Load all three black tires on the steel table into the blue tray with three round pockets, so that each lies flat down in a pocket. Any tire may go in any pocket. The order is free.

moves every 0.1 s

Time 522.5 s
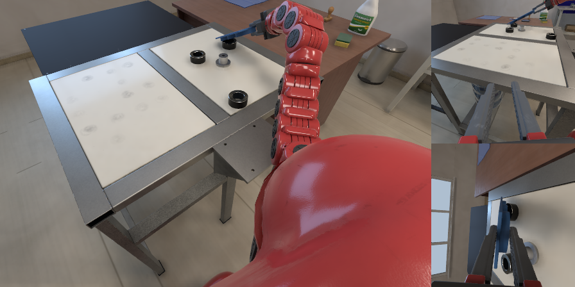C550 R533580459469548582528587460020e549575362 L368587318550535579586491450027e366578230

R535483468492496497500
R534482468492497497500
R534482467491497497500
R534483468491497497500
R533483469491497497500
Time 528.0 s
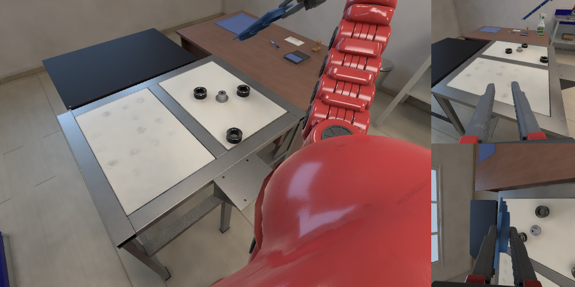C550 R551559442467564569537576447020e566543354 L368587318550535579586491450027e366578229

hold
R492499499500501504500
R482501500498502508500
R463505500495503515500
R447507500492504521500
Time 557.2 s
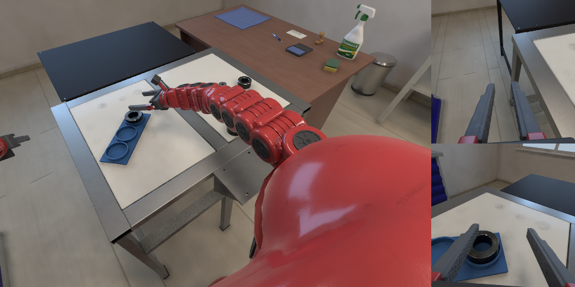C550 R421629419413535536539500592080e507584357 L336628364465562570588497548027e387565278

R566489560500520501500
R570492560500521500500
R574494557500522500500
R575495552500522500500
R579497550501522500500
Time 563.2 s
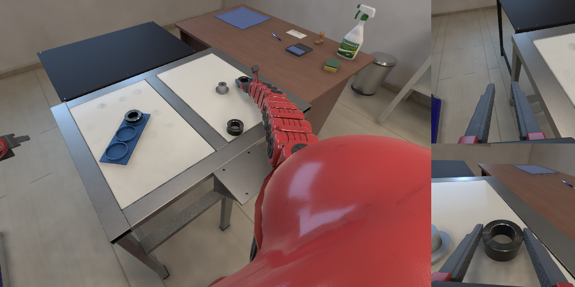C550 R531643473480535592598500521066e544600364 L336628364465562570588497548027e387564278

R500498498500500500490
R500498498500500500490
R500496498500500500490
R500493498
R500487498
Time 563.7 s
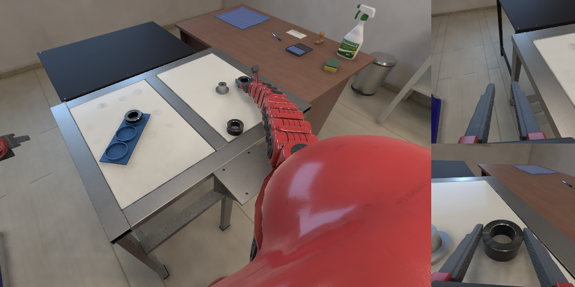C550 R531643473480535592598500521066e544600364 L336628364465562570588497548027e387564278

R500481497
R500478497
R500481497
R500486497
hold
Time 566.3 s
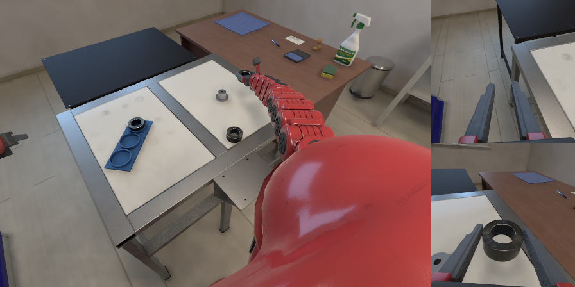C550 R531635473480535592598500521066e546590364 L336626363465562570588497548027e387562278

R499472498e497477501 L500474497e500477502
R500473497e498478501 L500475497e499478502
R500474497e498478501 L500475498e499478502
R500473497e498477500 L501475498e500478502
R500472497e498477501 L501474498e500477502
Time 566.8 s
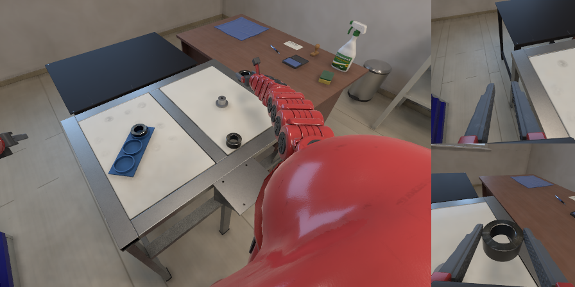C550 R531635473480535592598500521066e546591364 L336626363465562570588497548027e387563277

R500471497e498476501 L501473498e500476502
R499471497e497476501 L500473497e499476502
R499470497e497475501 L500471498e499475502
R499469498e497474501 L500471498e499474502
R500470498e498475501 L500472498e499475502
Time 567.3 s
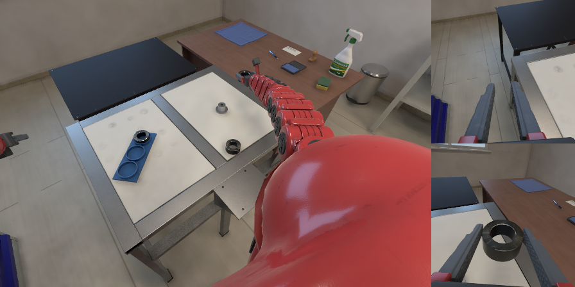C550 R531635473480535592598500521066e546591364 L336626363465562570588497548027e388563277

R500471497e498477501 L500474497e499477502
R500472497e498477501 L500474497e499476502
R500473497e497478501 L500475497e499477502
R500477497e496481501 L500478498e499480502
R500483497e496489501 L501485498e500488502
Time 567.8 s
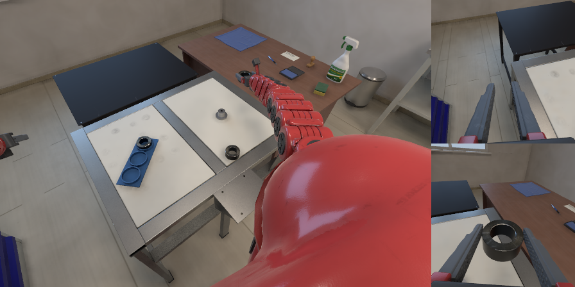C550 R531636473480535592598500521066e546592364 L336627363465562570588497548027e387564277

R500490497e497496501 Le499496503
Re498499501
hold
hold
hold
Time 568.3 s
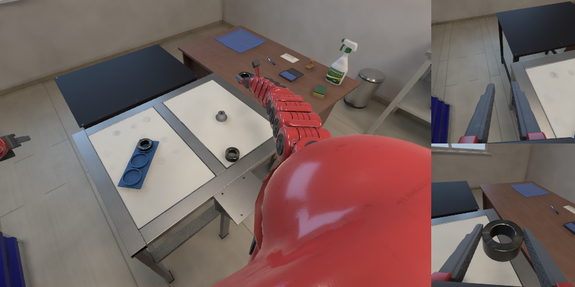C550 R531637473480535592598500521066e546593364 L337628363465562570588497548027e387565277

hold
R490497495501498500500
R478498492501495500500
R456500487501490500500
R439502481501486500500
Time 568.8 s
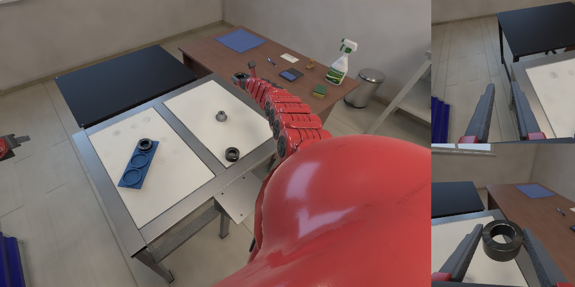C550 R526638472476534591597500525066e545594363 L336628363465562570588497548027e387565277

R424505476501483500500
R419507471500481500500
R418509468500480500500
R419510464500480500500
R422511461500480500500
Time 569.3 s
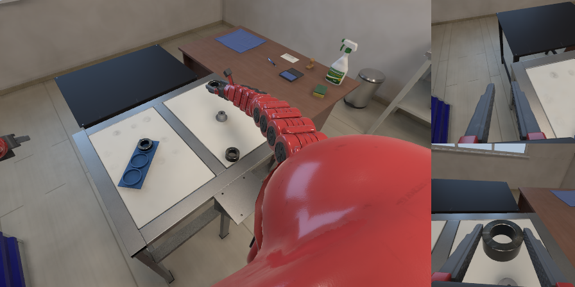C550 R492642460453535581586500551066e537596361 L337628363465562570588497548027e387565277

R423512458501480500500
R425512455501480500500 L500498497
R425513452501480500500
R429514449500480500500
R430515446500480500500
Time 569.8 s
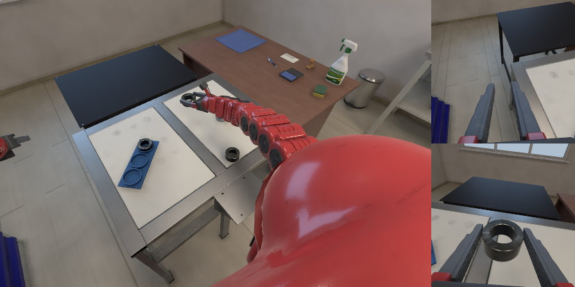C550 R462649443432534565569499572066e528601357 L337628363465562570588497548027e387565277

R433516443500480501500
R435517440500480501500
R438518438500479501500
R442518436500479500500
R446519434500479500500
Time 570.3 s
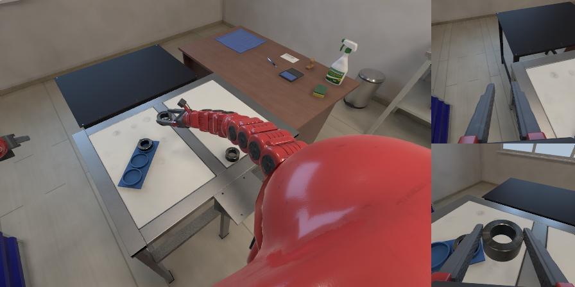C550 R437656419417534544547500588066e520606354 L337628363465562570588497548027e388565277

R448520431500479500500
R452521430500480500500
R454522428500480500500
R457523425500479500500
R461523424500479500500
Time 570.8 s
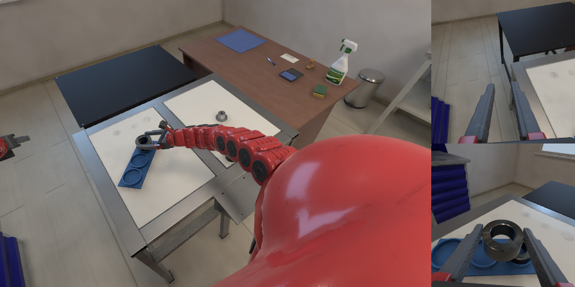C550 R419665394409534521523500597066e511612350 L337628363465562570588497548027e388565277

R466524424501479500500e475515493
R471524428500480500500e476517493
R477520439500484501500e479514493
R484516454500488500500e483514495
R492509472500493500500
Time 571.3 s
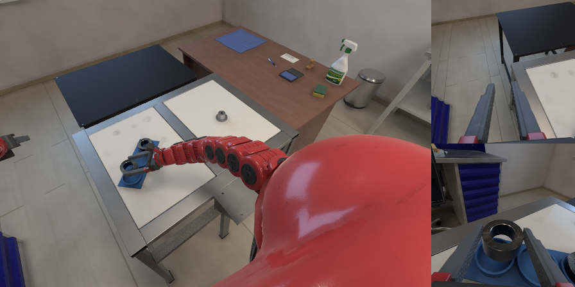C550 R407675367406534497497500600066e503618346 L337628363465562570588497548027e388565277

hold
hold
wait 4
R502498499
hold
hold
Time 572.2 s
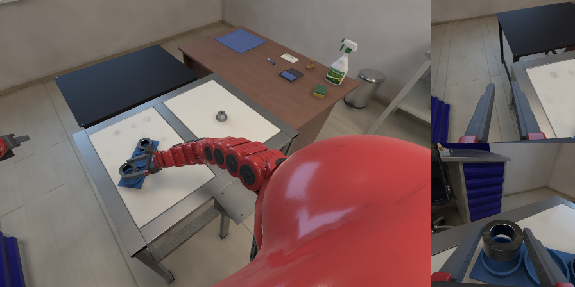C550 R407676365406535495495500600066e502619346 L337628363465562570588497548027e388565277

R501502500
R501507500
R500515500
R500519499
R501520500
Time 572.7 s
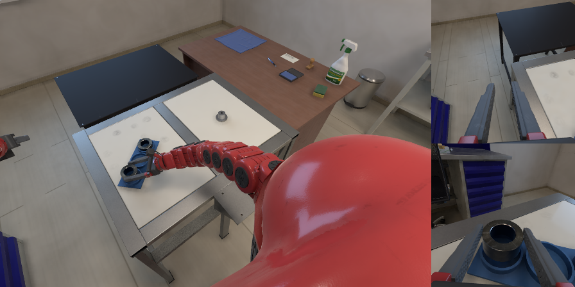C550 R407681365406534495494500600066e501623345 L337628363465562570588497548027e388565277

R501518500
R502514498
R501509498
hold
R501499499
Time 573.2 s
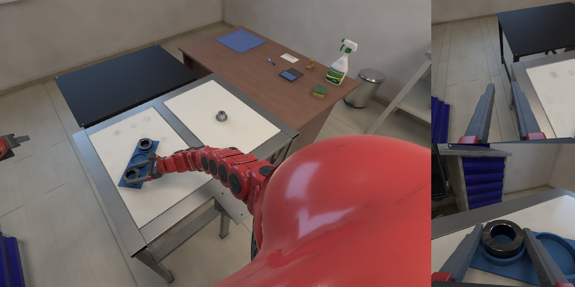C550 R407687365406535495495500600066e499629344 L337628363465562570588497548027e388565277

hold
hold
R501498499500500500514
hold
hold
hold
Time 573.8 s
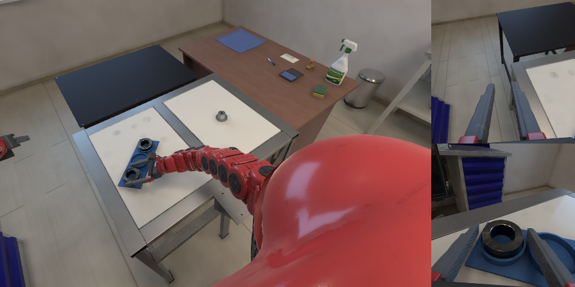C550 R407686366406534495495500600080e499629344 L336628363465562570588497548027e387565277

R500496499
R500492499
R502482501
R506470503
R517464510500501498500
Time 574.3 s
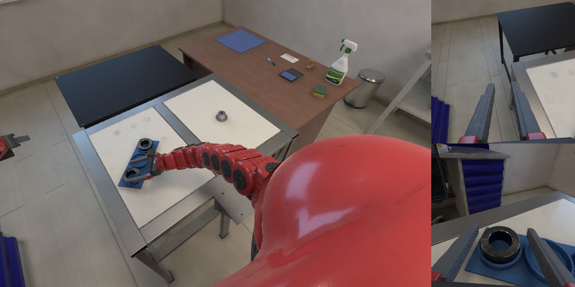C550 R407682366406534495495500600080e500625345 L337628363465562570588497548027e388565277

R533466519500502495500
R551474530500504492500
R566483537500505490500
R574489540500505489500
R579493538499505488500
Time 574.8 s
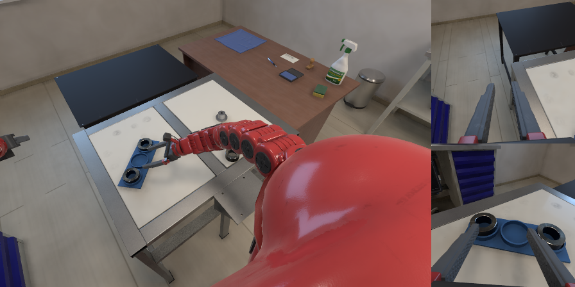C550 R429673379411545502502500600080e513608352 L336628363465562570588497548027e387565277

R581495535499505488500
R583496532499505488500e541468514
R584499527499505488500e546476507
R586499524499505488500e548482505
R587501520499505489500e550484501
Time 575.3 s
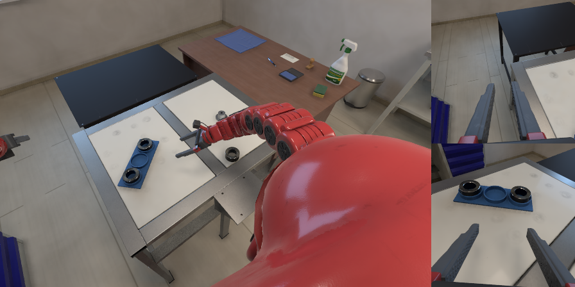C550 R461672391419558508509500600080e530596356 L336628363465562570588497548027e387565277

R588503516498505489500e550488500 L501499498
R588505512498505489500e549490498
R588506508498505489500e548491496 L501499499
R588508504498505489500e546491495
R587510501498505490500e547495492
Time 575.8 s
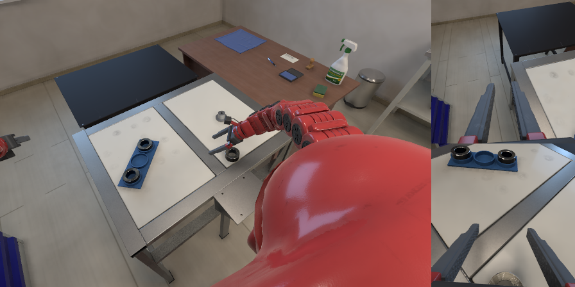C550 R496675396429570512517500599080e550591354 L336628363465562570588497548027e387565278

R577510498498505491500
R561509497499504493500
R540506496499502495500
R521503497
hold
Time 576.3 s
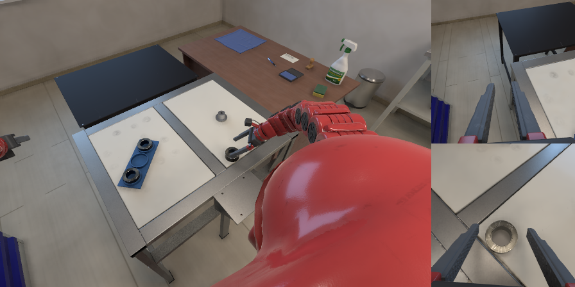C550 R516678396435575514521500598080e563590352 L336628364465562570588497548027e387565278

hold
hold
L500498498
hold
hold
R499498499
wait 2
R496506499
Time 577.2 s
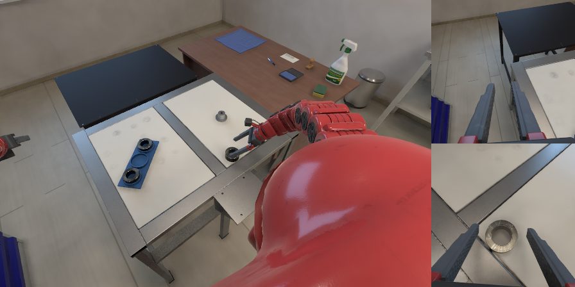C550 R516678396436575513520500598080e563589352 L336628364465562570588497548027e387565278

R494514499
R492522499
R495525499
R497522499
R499517498
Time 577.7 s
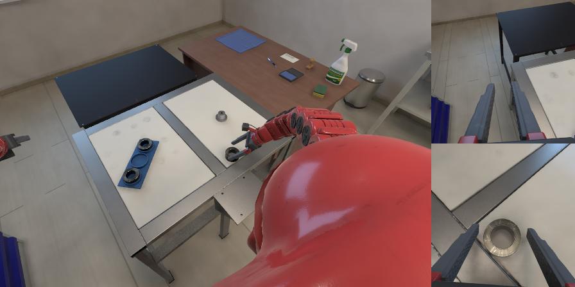C550 R514686396435575513520501598080e562597353 L336628364465562570588497548027e387565278

hold
hold
hold
hold
R500499499500501500460
R500499499500501500460
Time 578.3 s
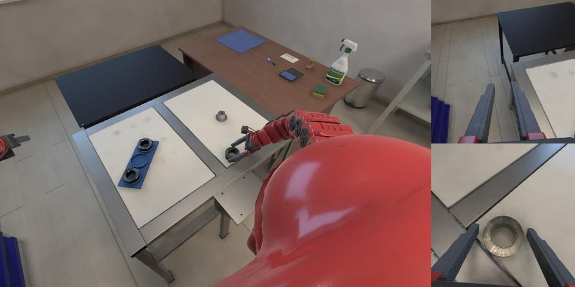C550 R514689396436575513521500598080e562599353 L336628364465562570588497548027e387565278

R500499499500500500460
R500498499500500500460
R500498498500500500490
R500498499500500500490
R500495499500500500490
R499491499
R497481500
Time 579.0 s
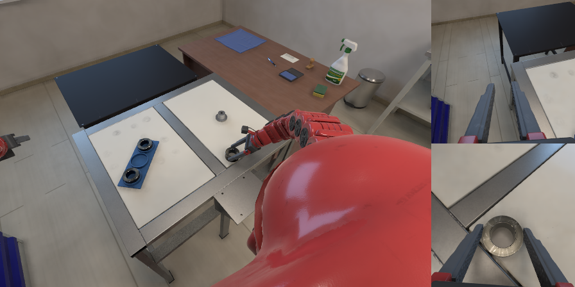C550 R514689396436576513521500598066e561599353 L336628363465562570588497548027e387565277

R494469501
R484463505501502500500
R467463510500504500500e473474503
R448469518500507500500
R432477522500509501500
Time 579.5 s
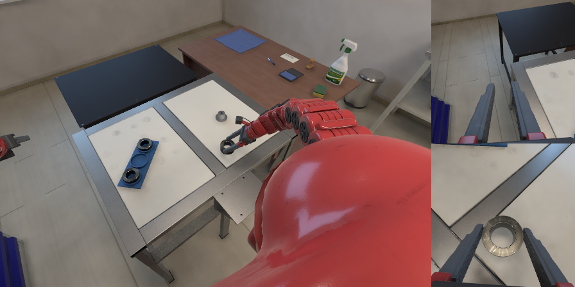C550 R506677400437576516525500597066e554588354 L336628363465562570588497548027e387565278

R422484521500510501500
R419488519501511501500
R416490513500511501500
R417491510501512500500
R415492503500512500500
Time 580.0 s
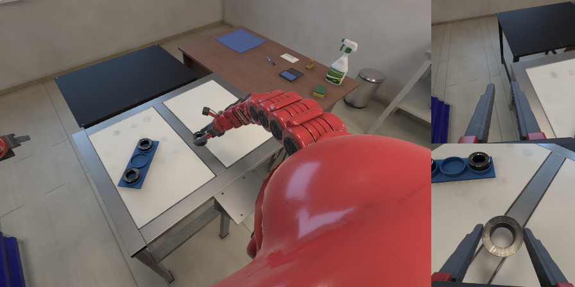C550 R474673407439576525538501592066e530586356 L337628363465562570588497548027e387565277

R415494498501512500500
R415496492501512500500
R417497485501512501500
R419499479501513500500
R421500473500513500500
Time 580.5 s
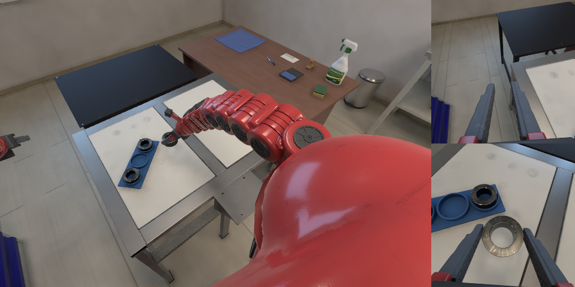C550 R444673405444576533551500586066e500585351 L337628363465562570588497548027e388565277

R423503466500513500500
R428505461500513500500
R439507460501512500500
R454506464501509500500
R471503475501506500500
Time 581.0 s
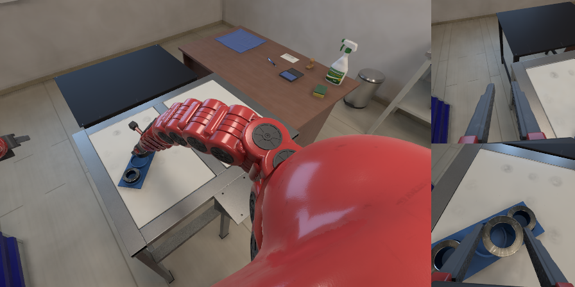C550 R414676391451576543566500575066e473586339 L337628363465562570588497548027e388565277

R486500486
hold
hold
R501498499500500501500
hold
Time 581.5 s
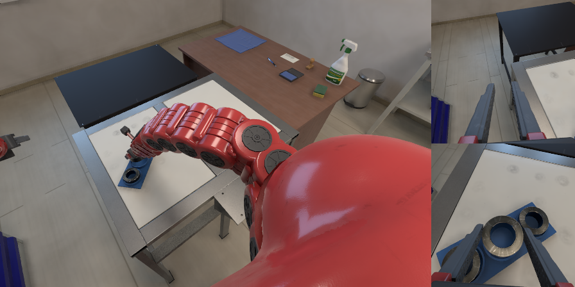C550 R410677388452576545568500573066e468586336 L337628363465562570588497548027e388565277

hold
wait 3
R502497499
R503497499
hold
hold
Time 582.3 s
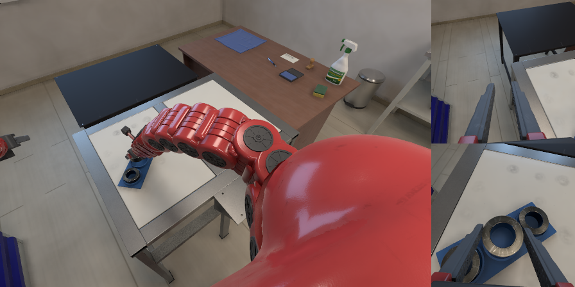C550 R411677388452575545568500573066e469587336 L337628363465562570588497548027e388565277

hold
hold
R501501499
R501507499
R501514498
R501518498
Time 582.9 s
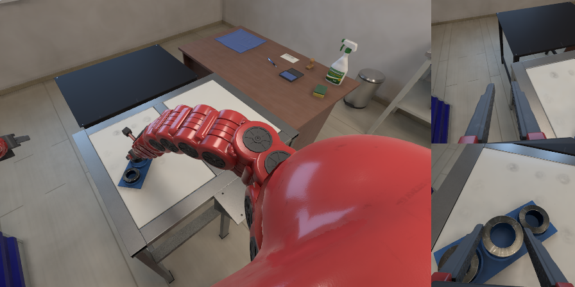C550 R411679388452576545568500573066e469589337 L337628363465562570588497548027e388565277

R501518498
R501516499
R502513498
R503508499
hold
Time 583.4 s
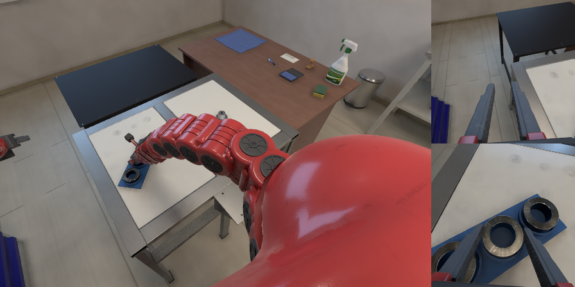C550 R410687388452575545568500573066e470596338 L337628363465562570588497548027e388565277

hold
R501498498
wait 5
R501497498
hold
hold
R501498499500500500514
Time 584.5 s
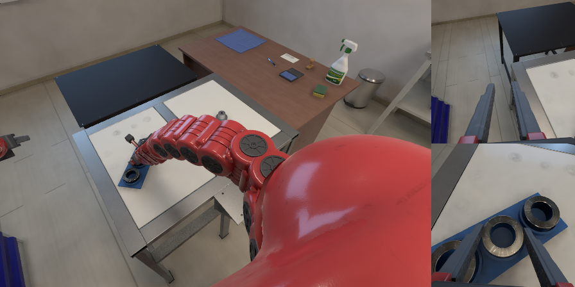C550 R410687388452575545568500573066e470597338 L337628363465562570588497548027e388565277

hold
hold
hold
hold
hold
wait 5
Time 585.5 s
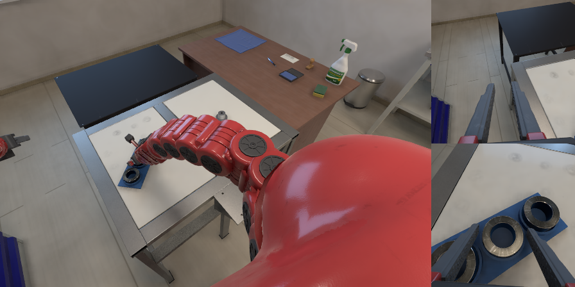C550 R410687388452576545568500573080e470597338 L337628363465562570588497548027e388565278

Re502504501
hold
hold
Re503505501
hold
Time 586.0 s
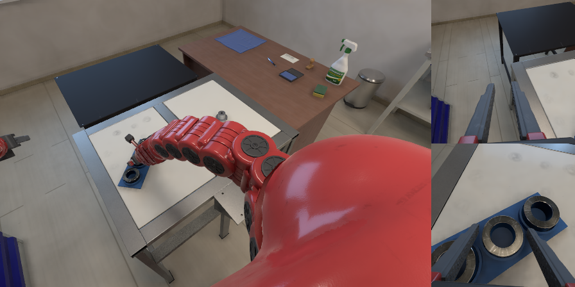C550 R410687388452576545568500573080e471597338 L337628363465562570588497548027e388565278

hold
Re503506501
hold
Re506506501
hold
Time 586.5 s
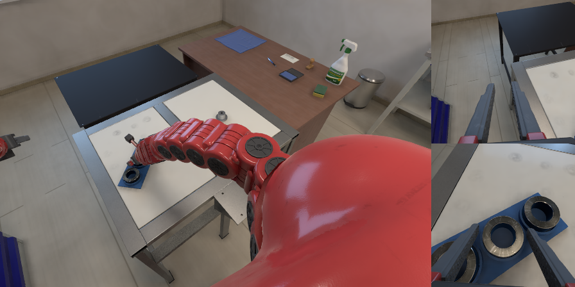C550 R410687388452576545568500573080e472599338 L337628363465562570588497548027e388565278

Re505509500
hold
Re509512500
hold
Re511515498
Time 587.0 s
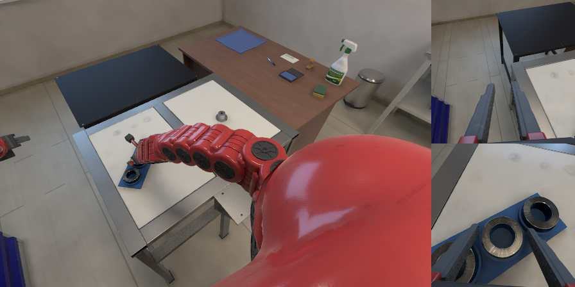C550 R410688388452576545568500573080e475603338 L337629363465562570588497548027e388566278

Re511518497
R500499499e511522496
Re510520493
R500498499e509521491
Re507522491
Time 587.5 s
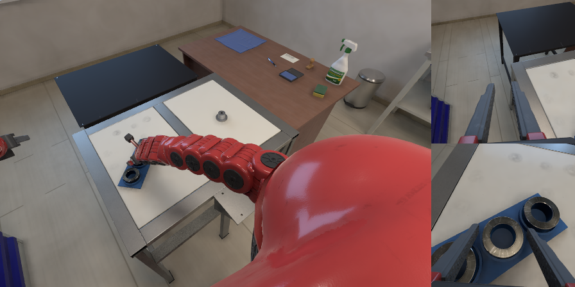C550 R410687388452576544568500573080e480608336 L337628363465562570588497548027e388565278

R501498500e505525488
Re502525486
Re500525484
Re497524482
Re494523481
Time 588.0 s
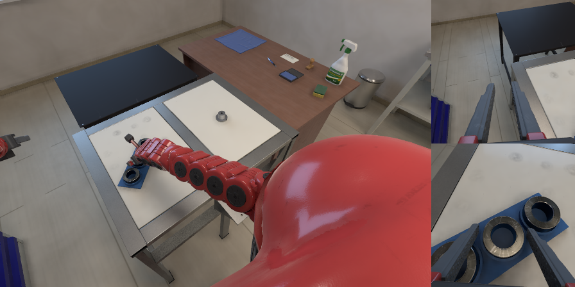C550 R410687388452576544568500573080e481617330 L337628363465562570588497548027e388565278

Re491522481
Re489520482
Re488519483
Re488517484
Re488515487
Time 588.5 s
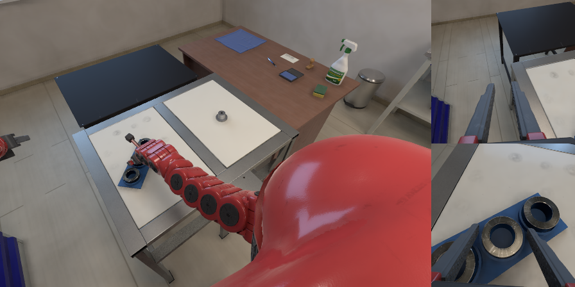C550 R410687388452576544568501574080e478625323 L337628364465562570588497548027e388565278

Re489514489
R500495499
R501491499
R501478498
R502463497
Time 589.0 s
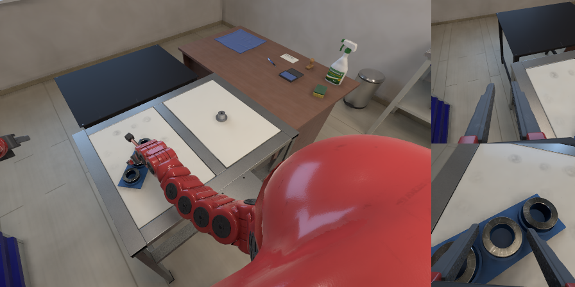C550 R410686388452576544568500573080e475628319 L337628364465562570588497548027e388565278

R506448493
R510436490
R513439488e485479479 Le499501501
R513451488e487485484 Le499501503
R509466492e491492492 Le499501504
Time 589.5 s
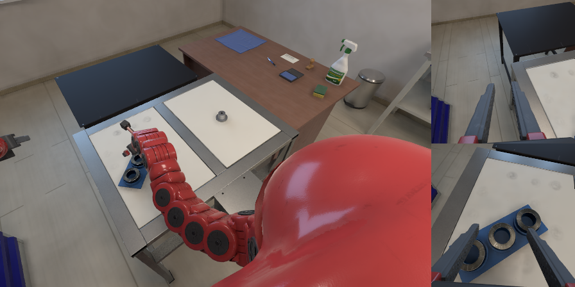C550 R414664385451575545568500573080e470620310 L337628364465562570588496548027e388565278

R504480495e495496498 Le499501503
hold
hold
R501497500
hold
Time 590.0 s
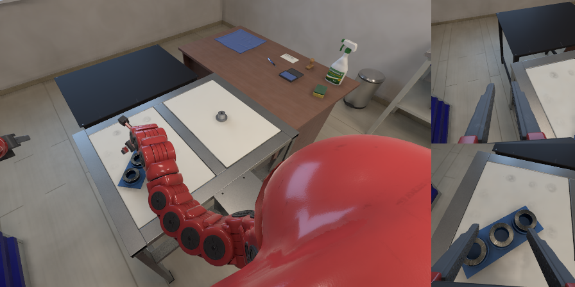C550 R415660383452576545568500573080e469619309 L337628364465562570588497548027e388565278

hold
hold
R500499500
R500499501
hold
R501498500
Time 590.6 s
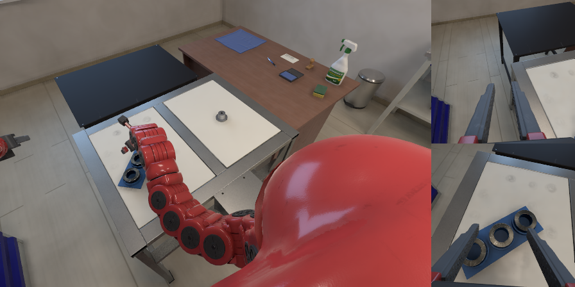C550 R415660384452576545568500573080e469619309 L337628364465562570588497548027e388565278

hold
hold
hold
hold
hold
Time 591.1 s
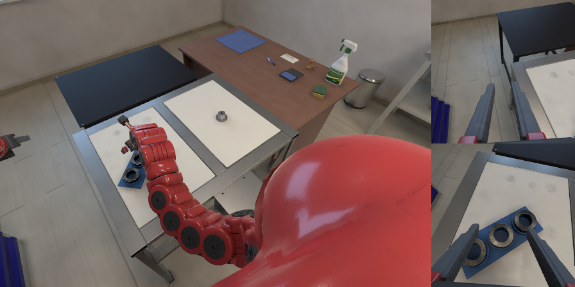C550 R415660384452576545568500573080e469619309 L337628364465562570588497548027e388565278

hold
hold
